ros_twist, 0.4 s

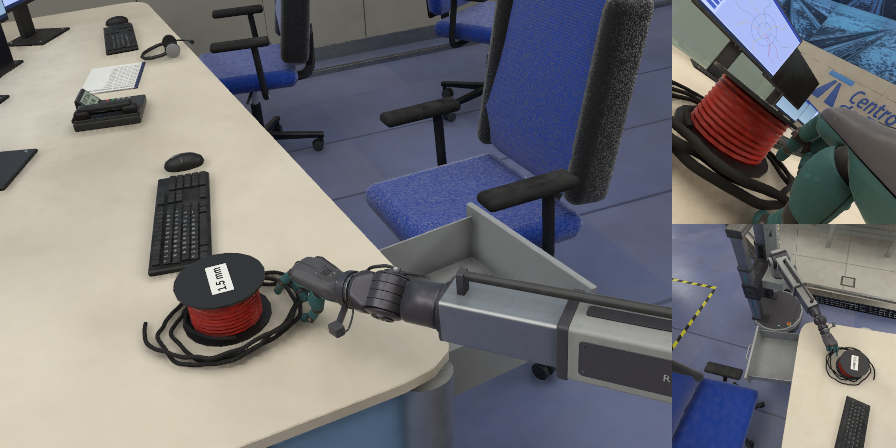R 612 -641 781, 37 -53 -77, 43 -64 64, 32, tips 16 6 122, 21 75 123, 6 31 92, -8 26 82, -17 29 64. Camera 774 372 1555, -21 -83 -52, -95 31 -9

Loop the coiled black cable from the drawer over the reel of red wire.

twist: {linear: {x: -0.072, y: 0.065, z: 0.022}, angular: {x: 0.34, y: 0.26, z: 0.06}}
gripper: {position: 0.051}
thumb: {thumb_x: -0.002, thumb_y: -0.024, thumb_z: 0.000}
index: {index_x: -0.006, index_y: 0.043, index_z: -0.006}
middle: {middle_x: 0.000, middle_y: 0.007, middle_z: -0.009}
ring: {ring_x: 0.001, ring_y: 0.007, ring_z: -0.003}
little: {little_x: -0.001, little_y: 0.004, little_z: 0.009}
